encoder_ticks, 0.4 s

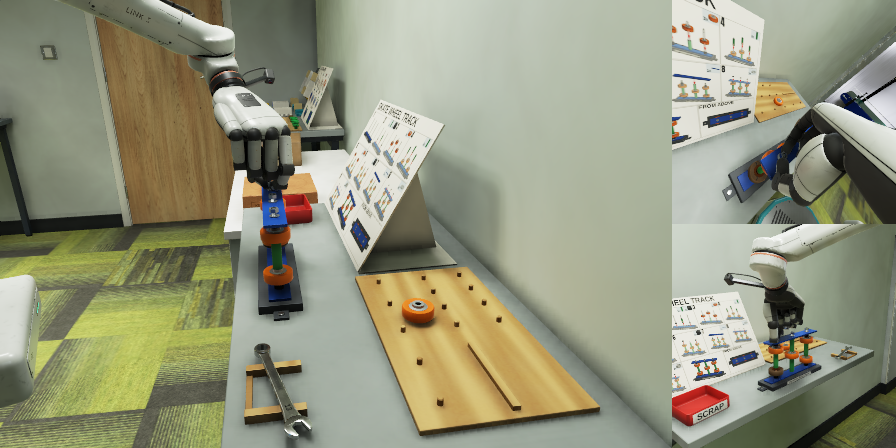R joints -18 15 99 -68 92 84, 597 23 943, 0 -6 -100, 19 -98 5, 0, tips 24 50 154, 26 80 157, 9 62 92, -14 58 83, -30 58 75. Torso joints 406. Base. Camera 313 -785 1192, 43 83 -35, 88 -47 -2
1838,2214,3179,1272,3095,3000,0,24,50,154,26,80,157,9,62,92,-14,58,83,-30,58,75,406,0,0,2048

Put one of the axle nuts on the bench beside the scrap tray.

1848,2146,3267,1296,2927,2938,0,25,52,153,26,78,155,9,62,92,-15,60,81,-30,59,74,406,0,0,2048
